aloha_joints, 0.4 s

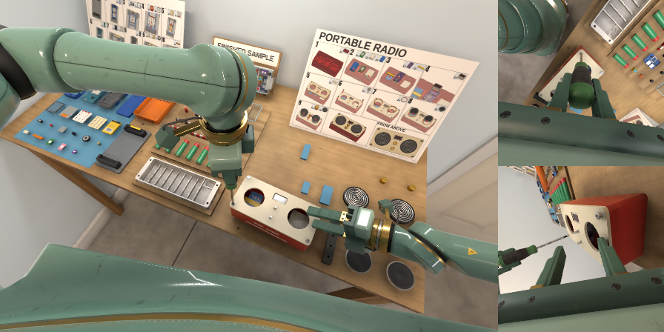R joints 51 60 -104 113 -146 -10 -76, 320 -109 104, 27 87 -42, -13 -40 -91, 49. L joints 84 31 -89 125 117 -112 -127, 334 90 241, 0 1 -100, 97 23 1, 29. Torso joints 416. Base. Camera 108 12 638, 52 9 -85, 17 -99 0
[1.466, 0.540, -1.562, 2.175, 2.037, -1.949, -2.214, 0.26, 0.888, 1.048, -1.813, 1.975, -2.553, -0.180, -1.326, 0.45, 0.416, 0.000, 0.000, 0.000]

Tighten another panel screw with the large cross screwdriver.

[1.545, 0.540, -1.618, 2.175, 2.041, -1.870, -1.674, 0.18, 0.889, 1.045, -1.817, 1.969, -2.552, -0.177, -1.323, 0.46, 0.416, 0.000, 0.000, 0.000]
